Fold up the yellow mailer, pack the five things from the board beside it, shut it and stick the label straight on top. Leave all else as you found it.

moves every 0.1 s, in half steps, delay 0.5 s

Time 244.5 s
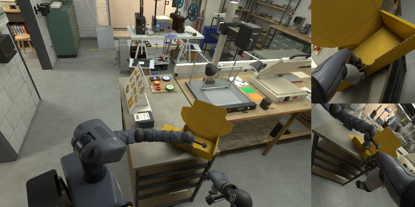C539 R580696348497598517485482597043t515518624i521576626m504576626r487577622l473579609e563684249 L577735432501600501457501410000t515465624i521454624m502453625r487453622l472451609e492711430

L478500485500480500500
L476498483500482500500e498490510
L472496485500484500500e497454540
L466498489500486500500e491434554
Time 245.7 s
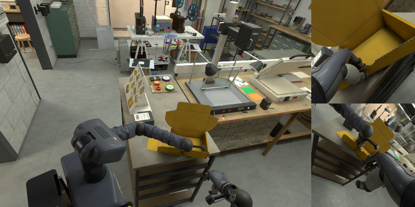C539 R580696348497598517485482597043t515518624i521576626m504576626r487577622l473579609e563684249 L563735423501600501493501400000t515466624i521455624m502453625r487452622l472451610e491696438

L454500493498496502500e481474522
L454500495e480476520
L454500495500498500500e480484518
L456500495e480486516
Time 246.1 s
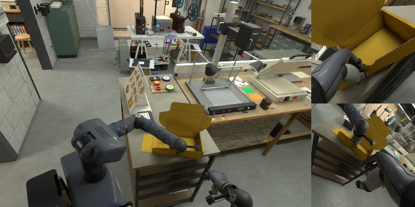C539 R580696348497598517485482597043t515518624i521576626m504576626r487577622l473579609e563685249 L553735421501600501497501400000t515466624i521455624m503453625r487452622l472451610e487689444

Re500498500 L456502495e480484516
L454502495500498502500e482482516
Re502504504 L454500495e484482514
R500498502e500496500 L456498497e482476514
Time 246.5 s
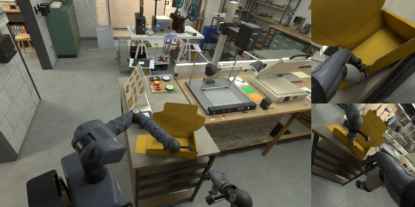C539 R581696348497598517485482597043t515518624i521576626m504576626r487577622l473579609e563684249 L543735420501600500499500400000t515466624i521455624m503453625r487452622l472451610e483684448

L454498497e480468514
L452498495e480464512
Re500500500 L456498495e484466508
L460500495e486468506
